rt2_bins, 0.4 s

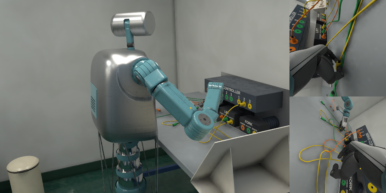R 446 -163 111, 23 -8 -97, 30 95 0, 13, tips 17 27 107, 17 66 108, 6 44 74. L 529 256 2, 45 22 -87, -43 90 0, 4, tips 17 -33 106, 19 -59 108, 7 -44 68. Base. Camera -342 -1386 653, 30 92 -26, 94 -33 -7

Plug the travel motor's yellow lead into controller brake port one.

0 128 128 128 128 128 128 221 128 128 128 128 128 128 128 128 128 128 128 132 127 126 128 255 128 128 128 128 128 128 128 127 127 128 128 128
